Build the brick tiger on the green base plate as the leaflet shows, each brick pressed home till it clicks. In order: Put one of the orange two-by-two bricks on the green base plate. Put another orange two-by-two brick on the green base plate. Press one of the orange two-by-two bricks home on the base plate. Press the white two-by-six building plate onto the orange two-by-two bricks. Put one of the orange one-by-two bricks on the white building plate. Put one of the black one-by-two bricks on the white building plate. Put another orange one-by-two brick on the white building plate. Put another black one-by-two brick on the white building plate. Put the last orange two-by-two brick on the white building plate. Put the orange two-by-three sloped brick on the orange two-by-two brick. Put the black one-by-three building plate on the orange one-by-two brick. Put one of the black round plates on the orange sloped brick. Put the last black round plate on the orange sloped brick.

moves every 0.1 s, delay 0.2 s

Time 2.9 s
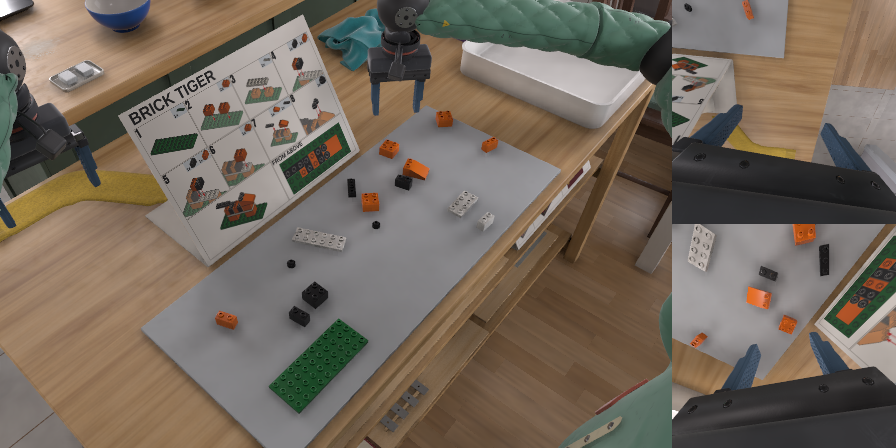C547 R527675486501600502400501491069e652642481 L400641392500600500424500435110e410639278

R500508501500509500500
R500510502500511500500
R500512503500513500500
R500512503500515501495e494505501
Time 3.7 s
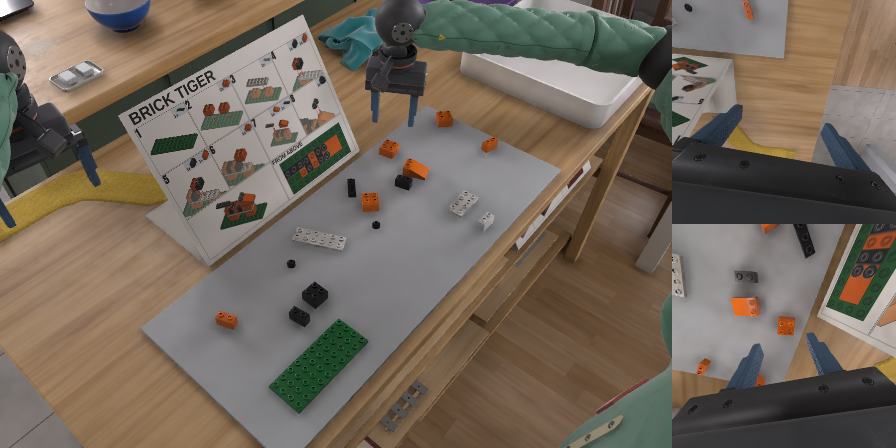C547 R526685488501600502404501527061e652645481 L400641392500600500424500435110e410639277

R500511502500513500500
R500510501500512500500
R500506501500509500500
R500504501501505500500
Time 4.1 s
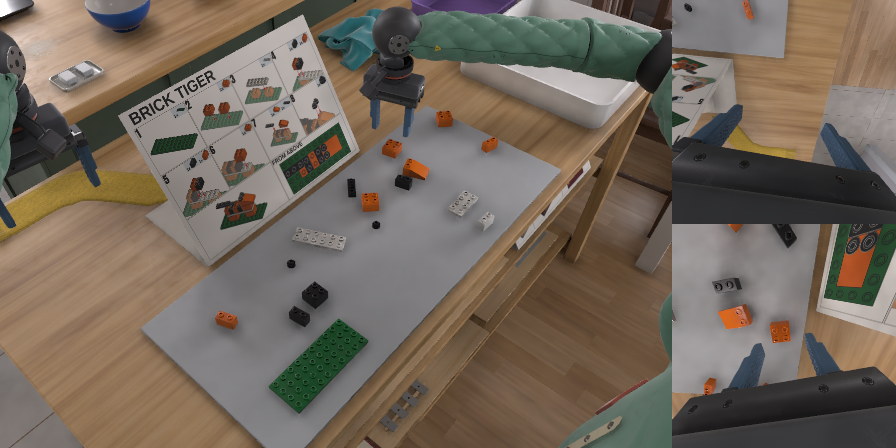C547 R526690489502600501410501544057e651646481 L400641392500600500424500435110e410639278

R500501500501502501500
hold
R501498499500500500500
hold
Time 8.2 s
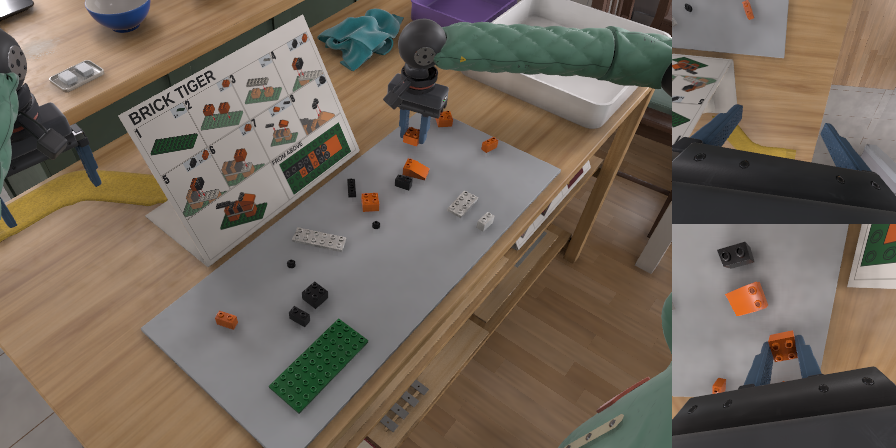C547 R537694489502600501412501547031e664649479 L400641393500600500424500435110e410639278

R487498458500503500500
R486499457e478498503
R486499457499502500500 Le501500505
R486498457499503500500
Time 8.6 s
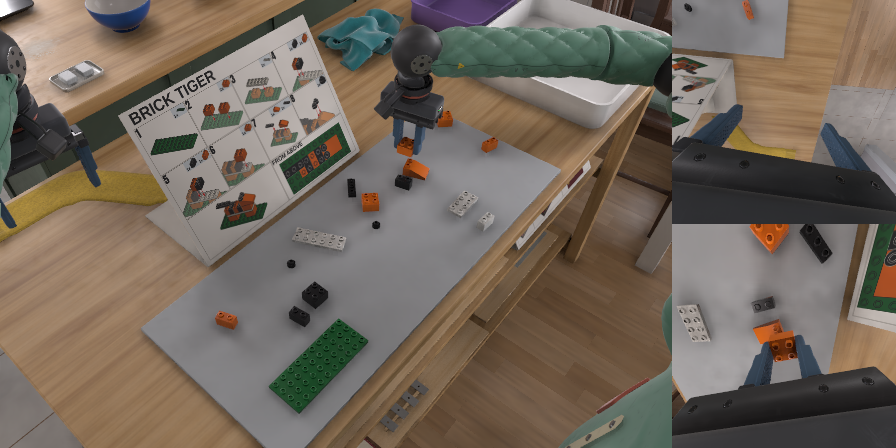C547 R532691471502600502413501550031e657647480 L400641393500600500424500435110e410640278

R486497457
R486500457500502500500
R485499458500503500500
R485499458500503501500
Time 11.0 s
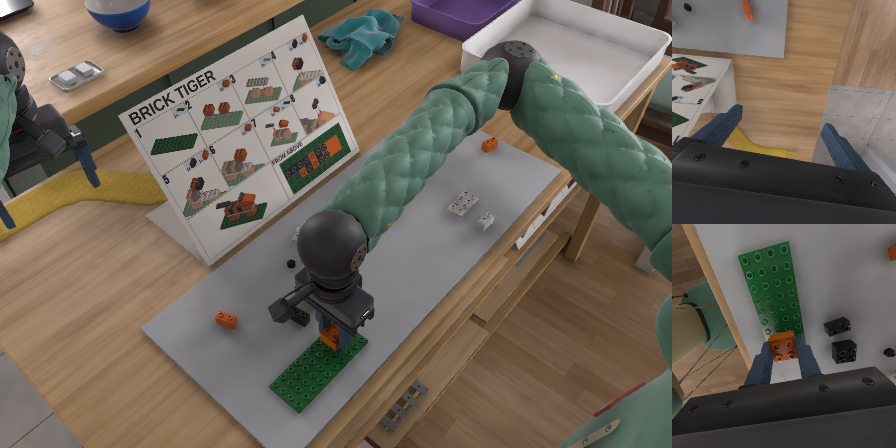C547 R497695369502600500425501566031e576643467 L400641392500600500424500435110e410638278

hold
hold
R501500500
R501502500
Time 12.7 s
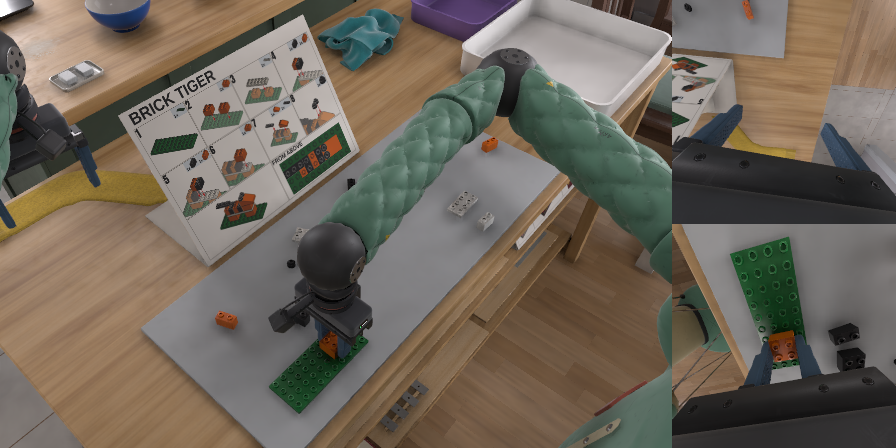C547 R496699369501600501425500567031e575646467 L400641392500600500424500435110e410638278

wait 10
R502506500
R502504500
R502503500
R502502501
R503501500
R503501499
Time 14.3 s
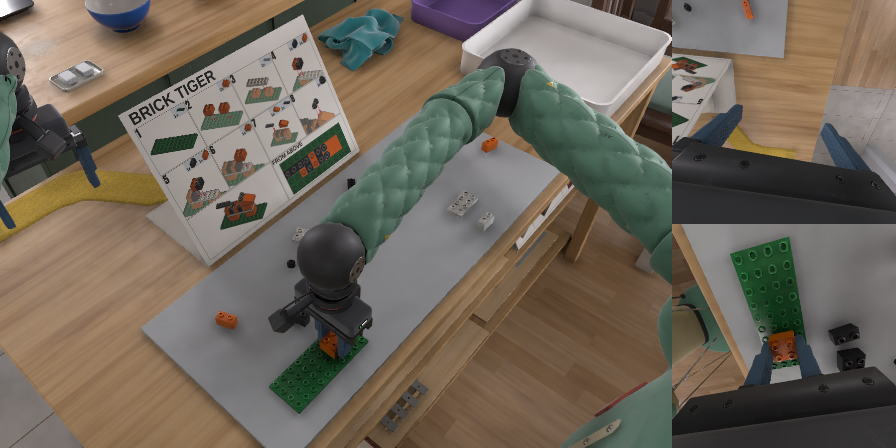C547 R496699369502600501425501566031e575646467 L400641392500600500424500435110e410638278

R502502498
R501502498
R500501499
R499501499
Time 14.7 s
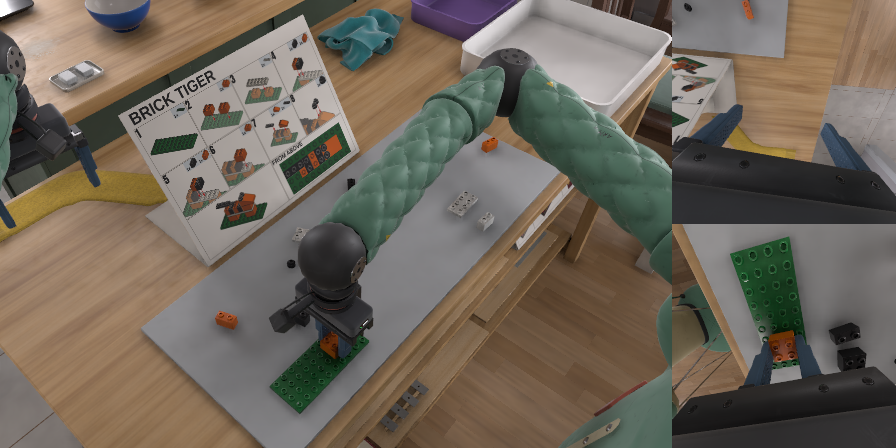C547 R497699369502600501425501566031e575646467 L400641392500600500424500435110e410638278

R499502500
hold
R501502502
R501502503
R502502502
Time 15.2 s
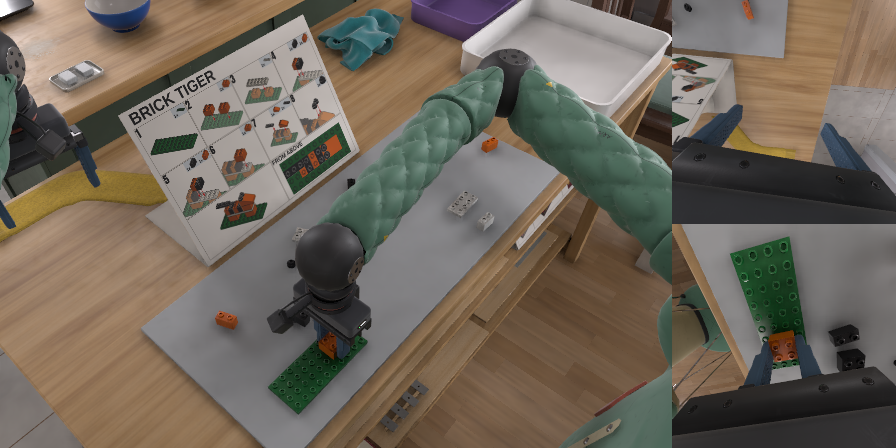C547 R496699369502600501425501566031e575646466 L400641392500600500424500435110e410638278

R504501501
hold
R504502500
R504502499
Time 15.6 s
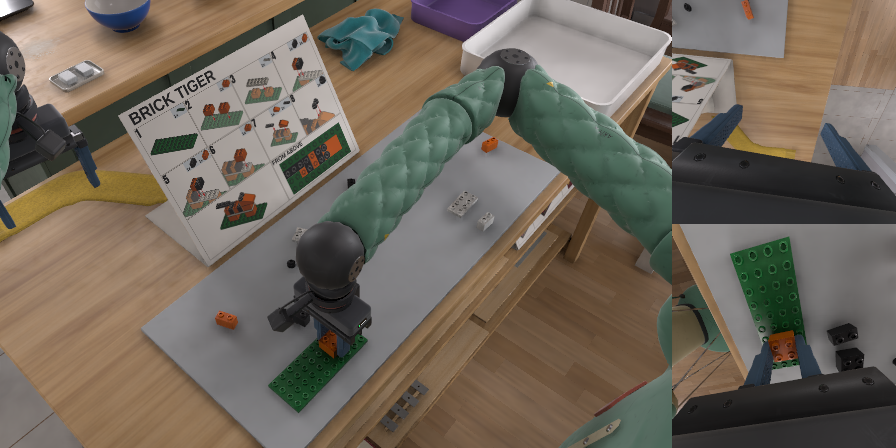C547 R497699370501600501425501566031e576646467 L400641392500600500424500435110e410638278

R503502498
R502501497
hold
R501502498
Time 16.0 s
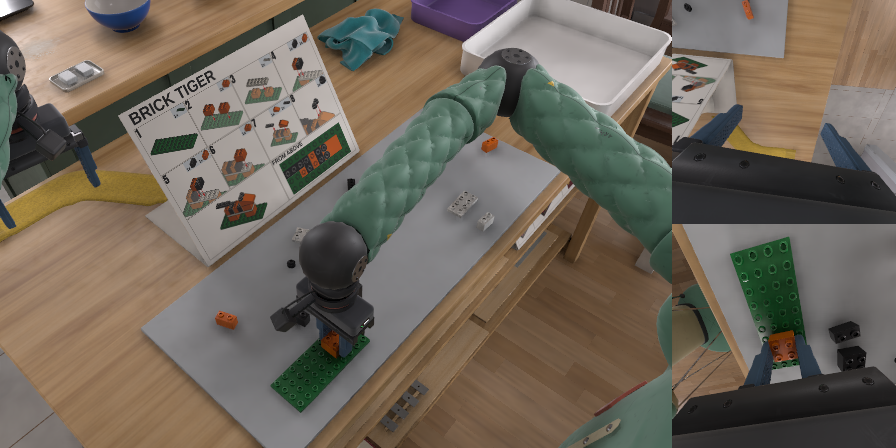C547 R497699369501600501425501566031e575646467 L400641392500600500424500435110e410638278

R500502498
R499502498
R499501498
hold
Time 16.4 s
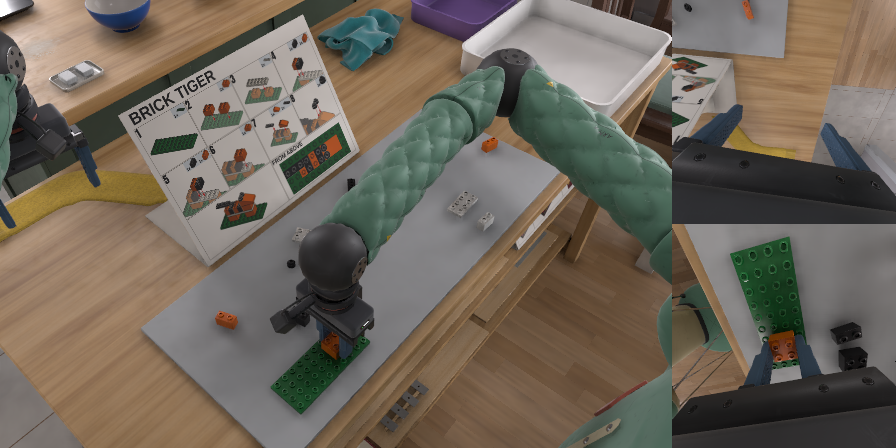C547 R497699369502600501425501566031e575646466 L400641392500600500424500435110e410638278

R499502500
hold
hold
R500501501
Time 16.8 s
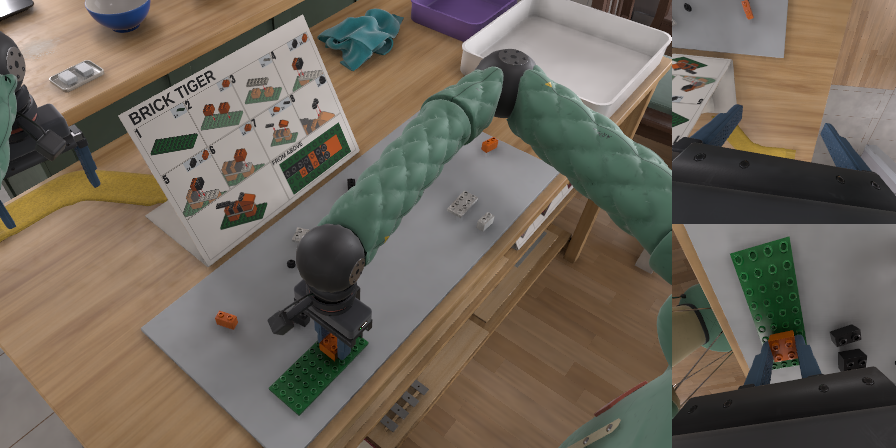C547 R496699369502600501425501566031e574646466 L400641392500600500424500435110e410638278

R500501502
R500502502
R501502502
hold
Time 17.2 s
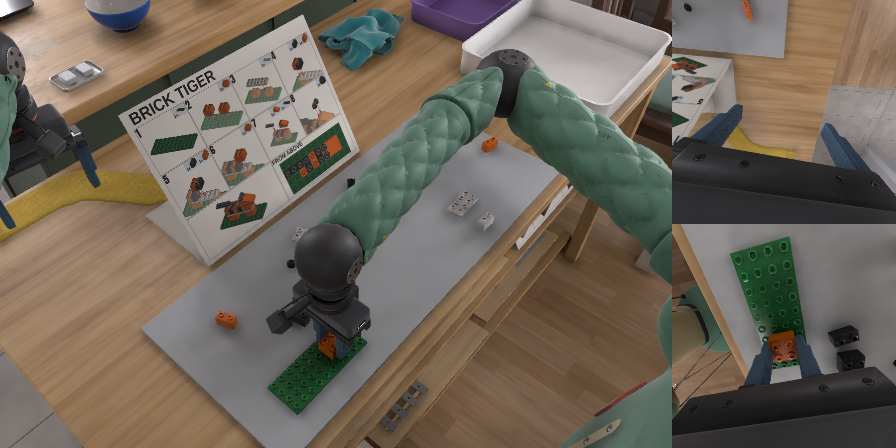C547 R496699369502600501425501566031e574646466 L400641392500600500424500435110e410638278

R502501502
hold
R502502502
R503502501
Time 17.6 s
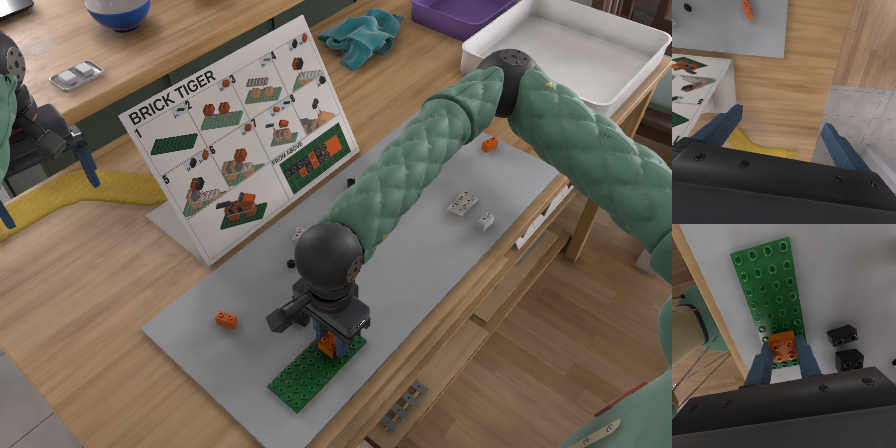C547 R496699370502600501425501566031e575646467 L400641392500600500424500435110e410638278

R504501501
hold
R503502500
R503502499
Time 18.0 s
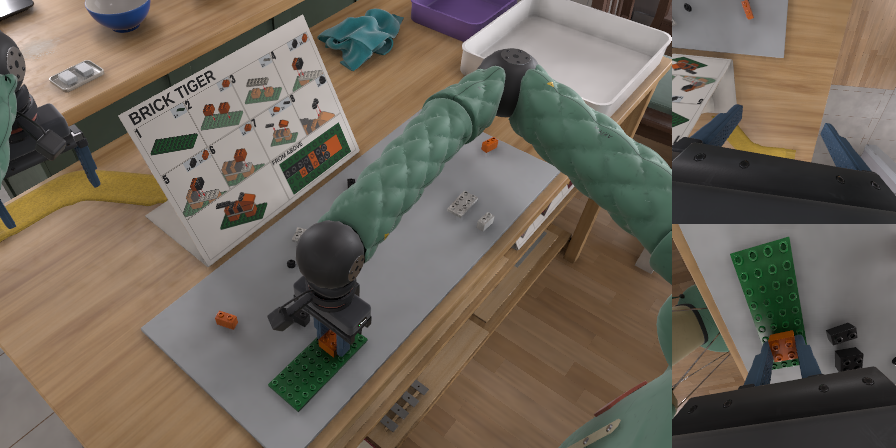C547 R496699370501600501425501566031e576646467 L400641392500600500424500435110e410638278

R504502499
R504501499
hold
R503502499
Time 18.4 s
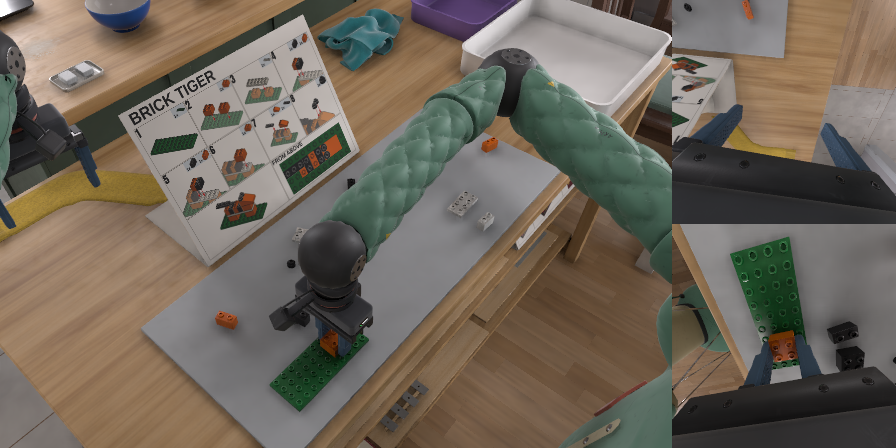C547 R497699370501600501425501566031e576646467 L400641392500600500424500435110e410638278

R502502498
hold
R502501498
R501501498
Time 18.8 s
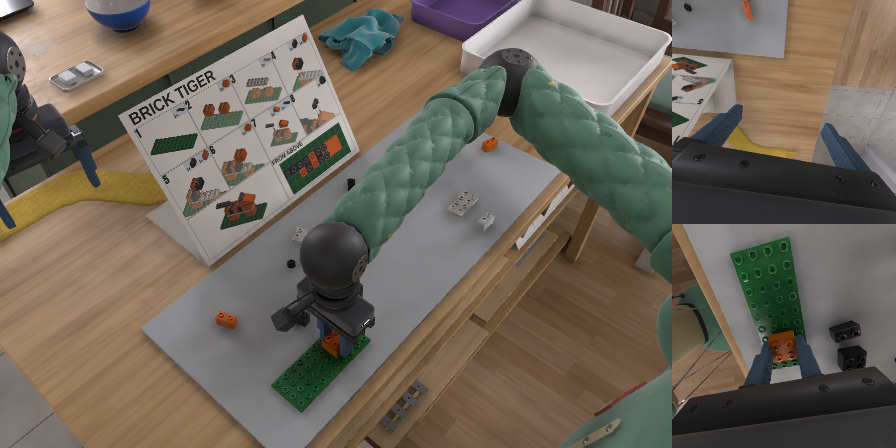C547 R497699370502600501425501566031e576646467 L400641392500600500424500435110e410638278

R501502498
R501502498
R500502498
R500501498
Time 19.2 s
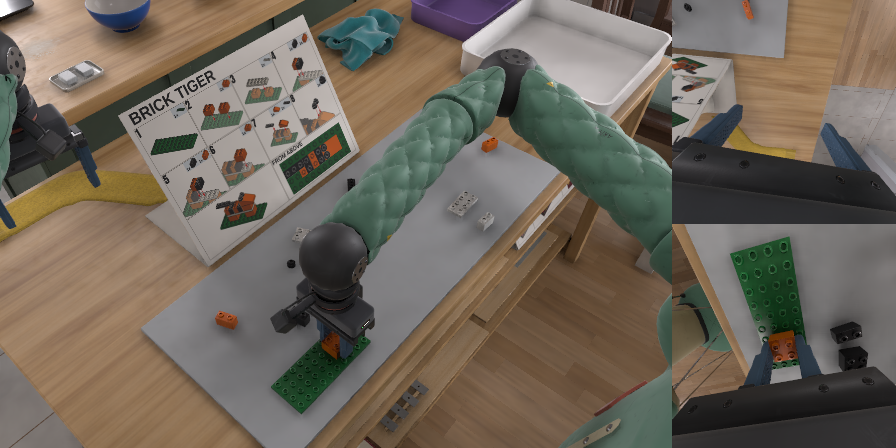C547 R497699369502600501425501566031e575646467 L400641392500600500424500435110e410638278

R500501498
R500502499
R499502499
hold
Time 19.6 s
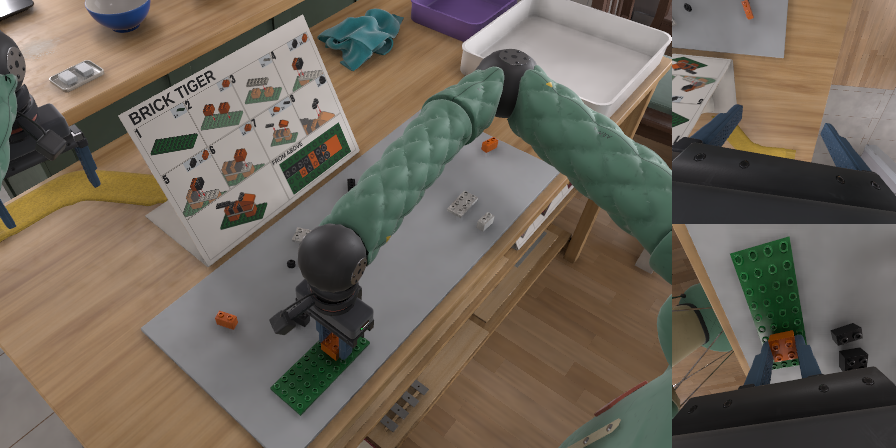C547 R497699369502600501425501566031e575646466 L400641392500600500424500435110e410638278

R500501500
R499501501
hold
R500502500
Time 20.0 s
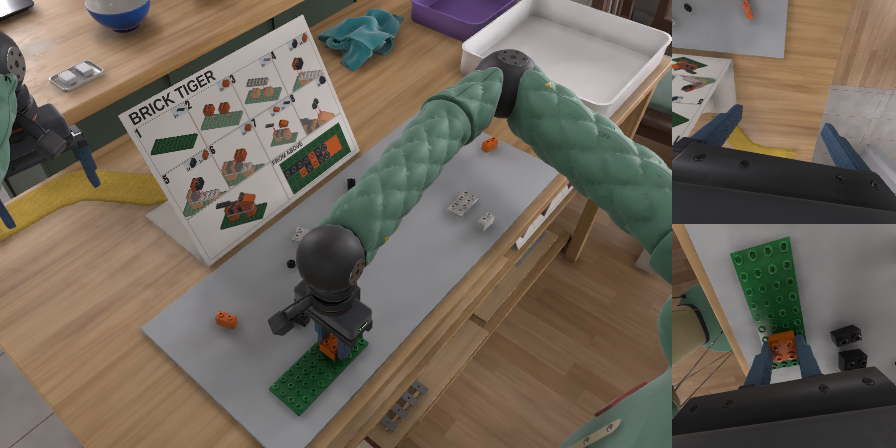C547 R496699368502600501425501566031e574646466 L400641392500600500424500435110e410638278

R501502501
hold
R500501502
hold
R501502502
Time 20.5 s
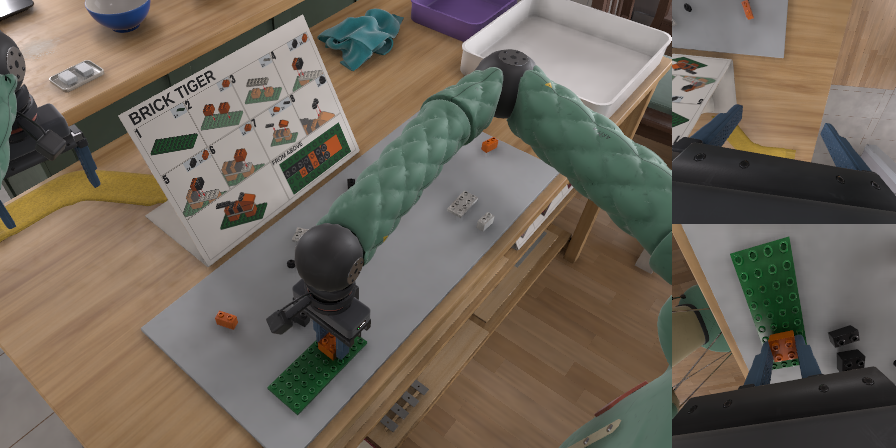C547 R496699369502600501425501566031e574646466 L400641392500600500424500435110e410638278

hold
R502502501
R503501502
hold
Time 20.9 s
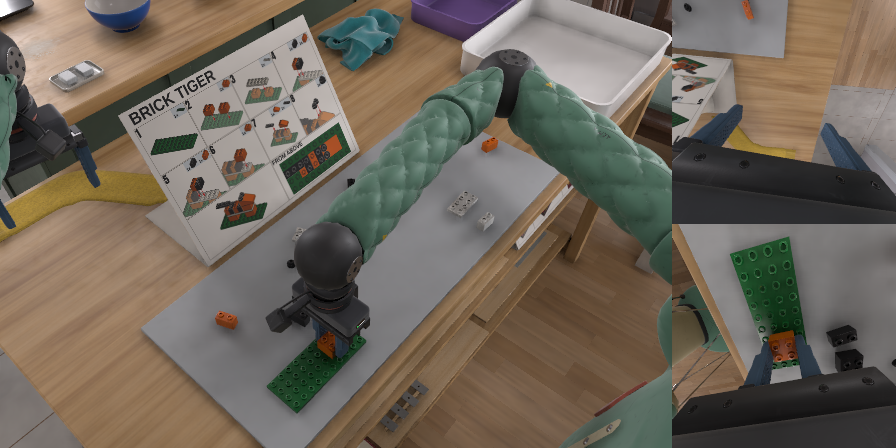C547 R496699369502600501425501566031e575646466 L400641392500600500424500435110e410638278

R502502502
R503502501
hold
R503501500
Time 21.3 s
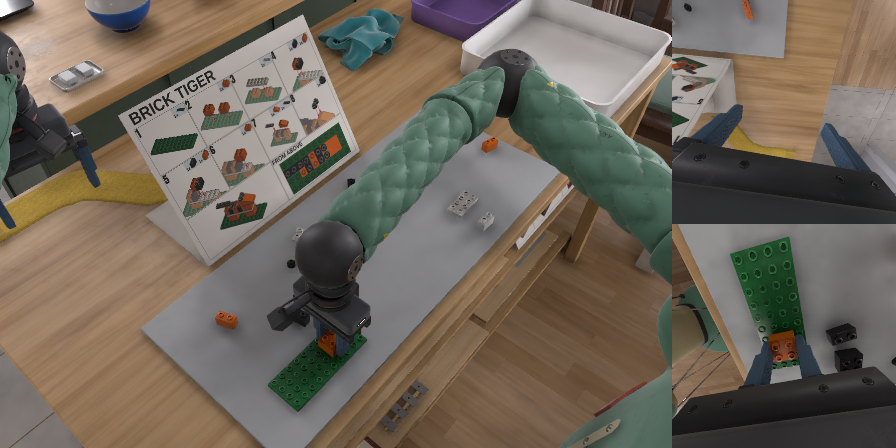C547 R496699370501600501425501566031e575646467 L400641392500600500424500435110e410638278

R504502500
R504502499
R504501499
hold
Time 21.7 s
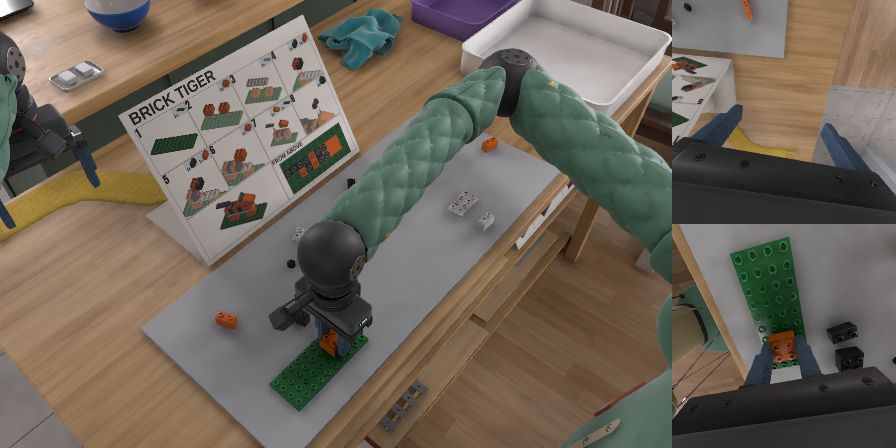C547 R497699370501600501425501566031e576646467 L400641392500600500424500435110e410638278

R503502499
R502502498
hold
R501501498
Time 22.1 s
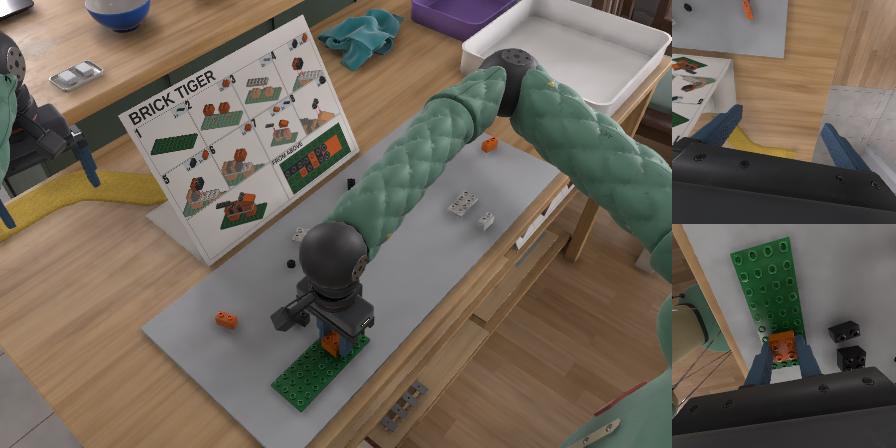C547 R497699370501600501425501566031e576646467 L400641392500600500424500435110e410638278

R501501497
R501502498
R500502499
R499502499
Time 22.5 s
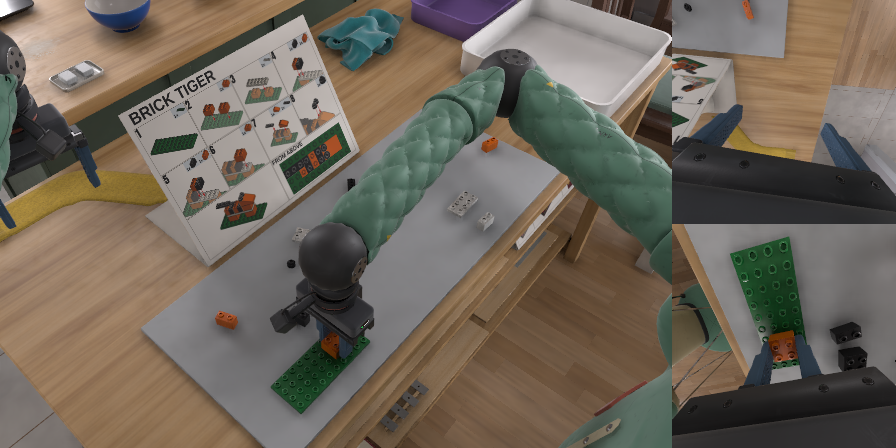C547 R497699369502600501425501566031e575646467 L400641392500600500424500435110e410638278

R499501499
R499501500
R500502502
R501502501500501500500
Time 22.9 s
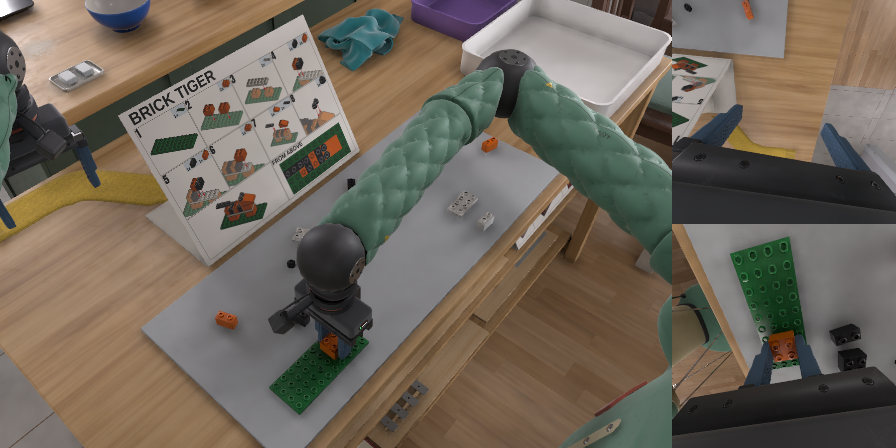C547 R496699369502600501425501566031e575646466 L400641392500600500424500435110e410638278

R502501501500502500500
R502501500500500500500
R503502500500497500500
R502502500500497500500
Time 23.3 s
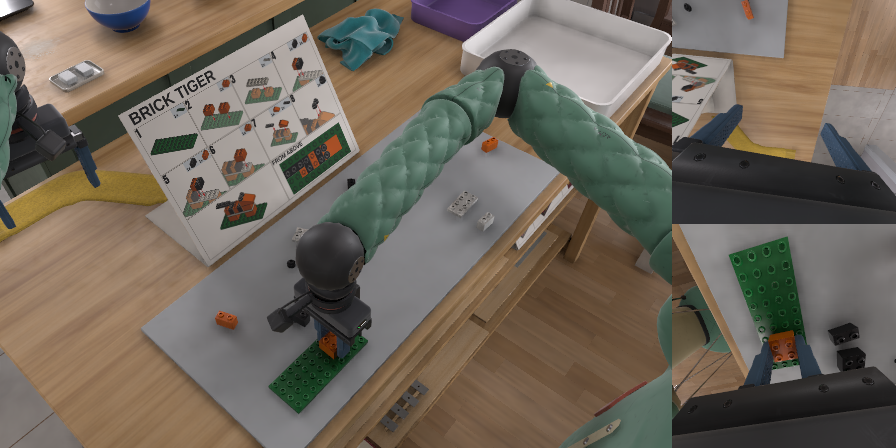C547 R496699369502600501426501567031e575646467 L400641392500600500424500435110e410638278

hold
R503501500500503500500
R502501500500504500500
R502502500500501500500
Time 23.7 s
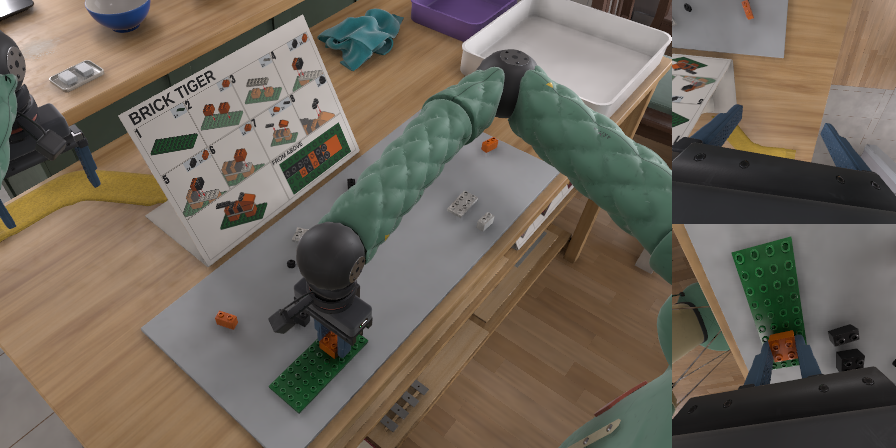C547 R497699369502600501425501567031e575646467 L400641392500600500424500435110e410638278

R501502499500497500500
R501502499500496500500
R502501500500499500500
R502501499500502500500
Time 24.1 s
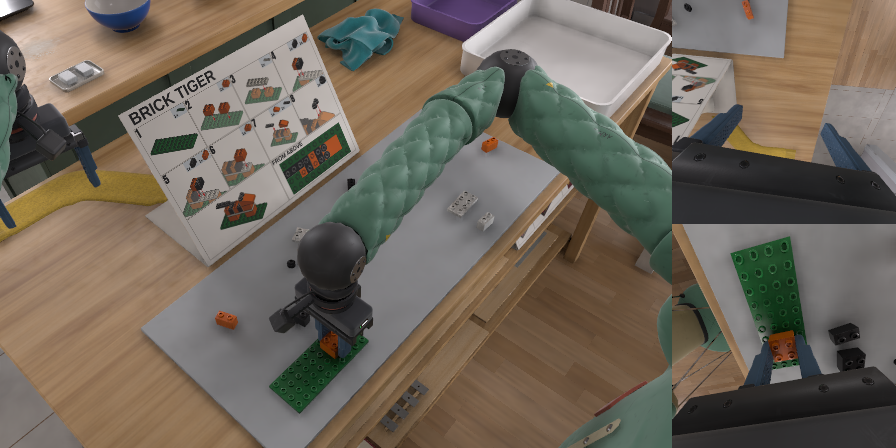C547 R497699369502600501424501565031e575646467 L400641392500600500424500435110e410638278

R501502499500504500500
R501502499501502500500
R500502499501498500500
R500501499500496500500
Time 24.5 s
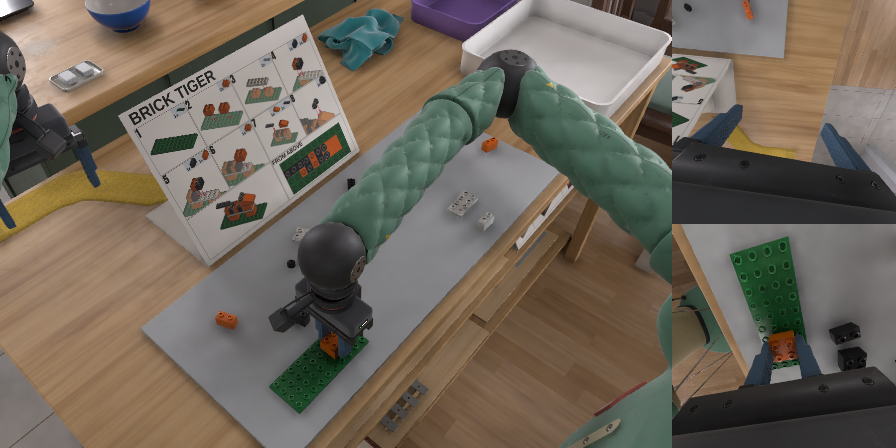C547 R497699369502600500426501568031e575646467 L400641392500600500424500435110e410638278

hold
R500502500500501500500
R500502500500504500500
R501502501
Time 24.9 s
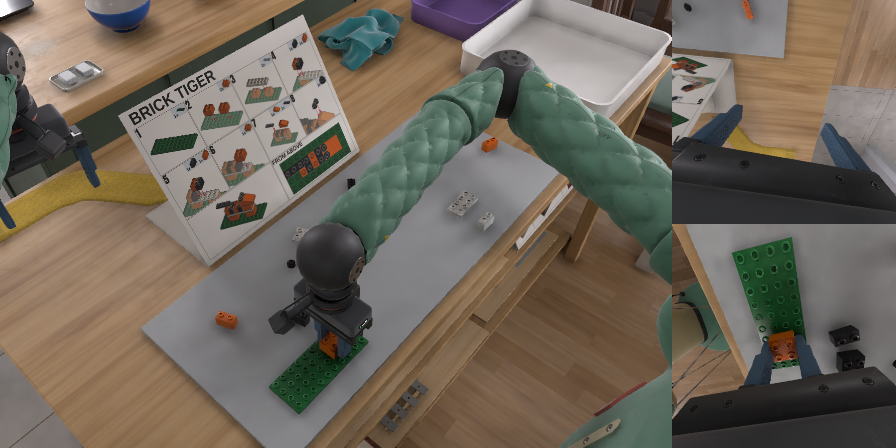C547 R496699369502600500424501566031e575646466 L400641392500600500424500435110e410638278

R502500501501500500500
R502501500501498500500
R501501499
R501502499
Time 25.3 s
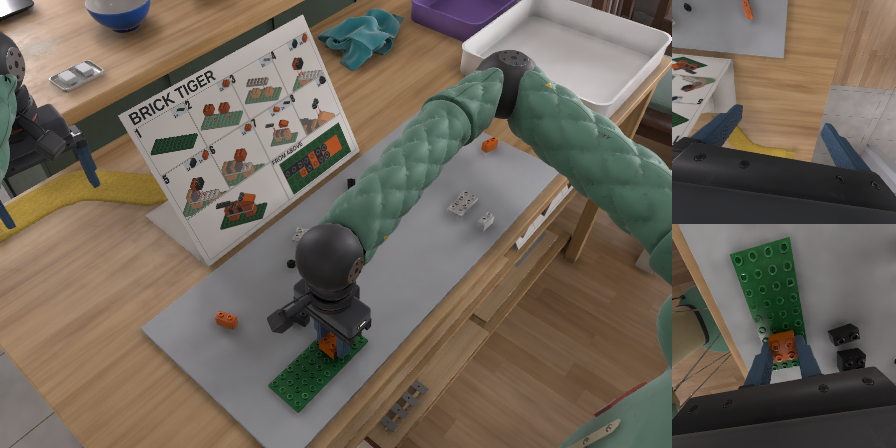C547 R496700369502600501425501566031e575646466 L400641392500600500424500435110e410638278

hold
R502503500
hold
R502504500500500500500
R501505500
hold
R501504500
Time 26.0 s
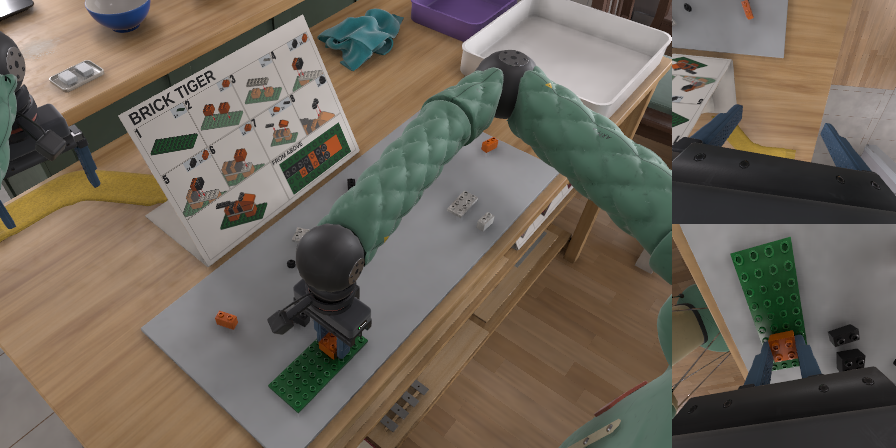C547 R496700369502600501425500566031e575647466 L400641392500600500424500435110e410638278

R502505500
R502507500500501500500
R502508500
R502509500500501499500
R502509500500500499500
R502510500500499499500
hold
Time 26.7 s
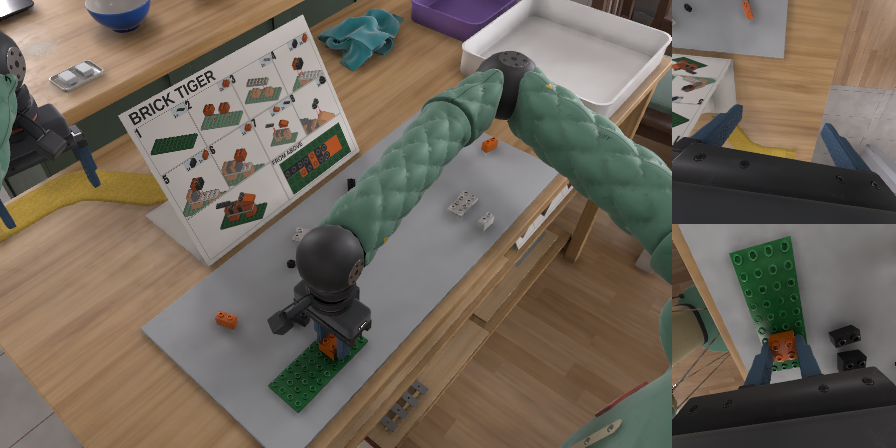C547 R496700369502600501425501566031e575647466 L400641392500600500424500435110e410638278

R501499500500500500500
hold
hold
hold
hold
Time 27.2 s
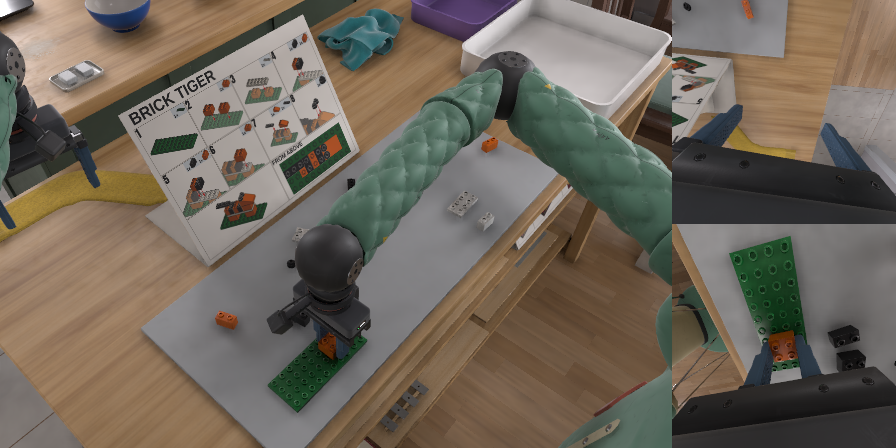C547 R496700370502600501425501566031e575647466 L399642393500600500424500435110e410638278

hold
R501499500500500500514
R501499500500500500513
hold
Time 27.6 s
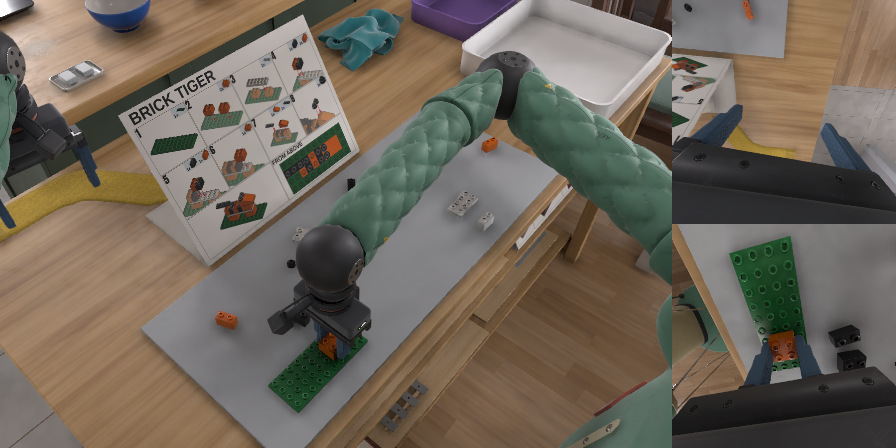C547 R496700369502600501425501566031e575647466 L400641392500600500424500435110e410638278

hold
hold
hold
R501491499
R501483501
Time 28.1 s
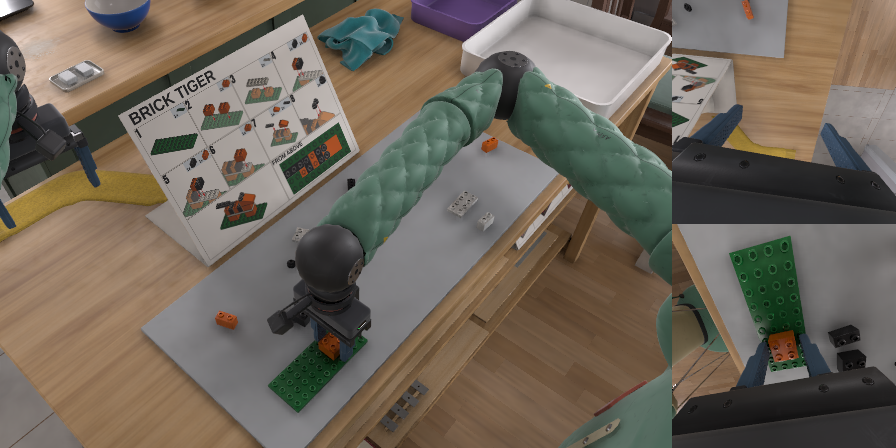C547 R496700369502600501425501566044e575647466 L400641392500600500424500435110e410638278

R503478510500497500500
R506480521500494500500
R509487532500492500500
R511496539500489500503
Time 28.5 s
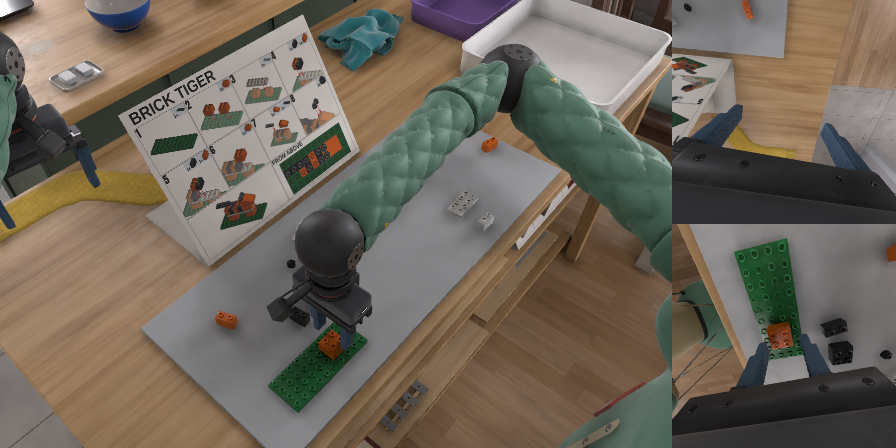C547 R497692374502600501422501563044e579643468 L400641392500600500424500435110e410638278

R512500544500488500500
R511500544500488500500
R511498543500488500500 L501499499
R511497542500488500500
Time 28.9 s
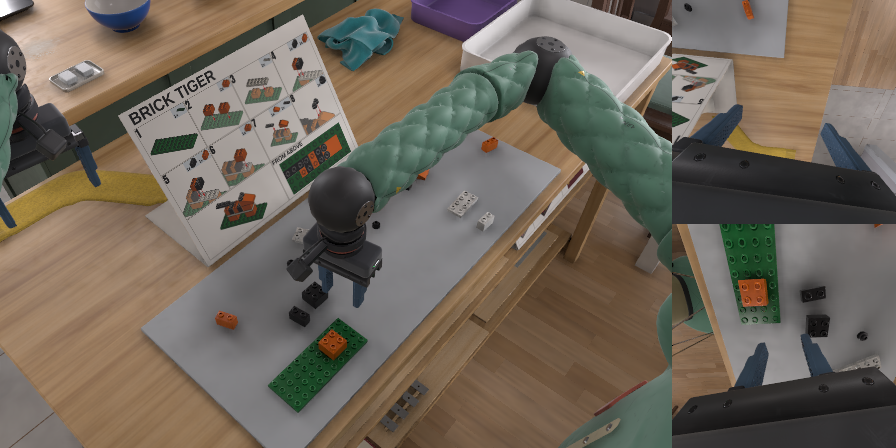C547 R501692393501600501412501548047e595645475 L400641393500600500424500435110e410638278

R511498541500489500500e532502508
R511499541500489500500e531502507
R512499541501488500500e529507506
R512500543501488500503e531508506
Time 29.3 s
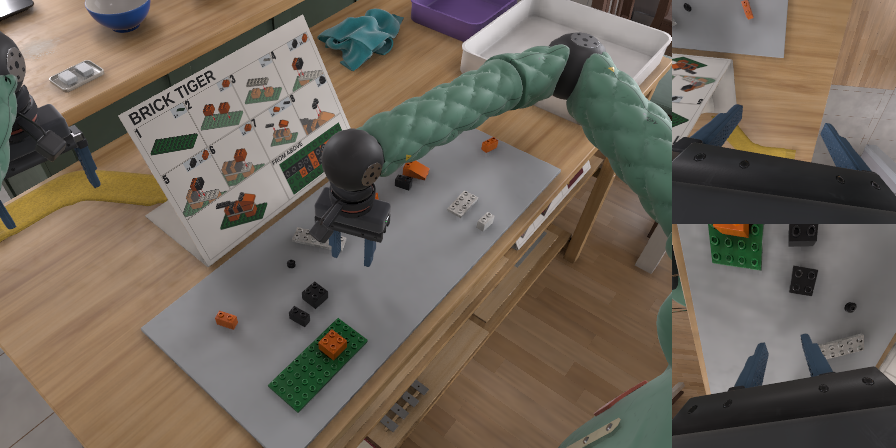C547 R505692411501600501405501532047e611646479 L400641392500600500424500435110e410638277

R511500543500488500500e527507504
R511498542500488500500e525506503
R510498541500489500500e522503502
R510499541501489500500e522505502
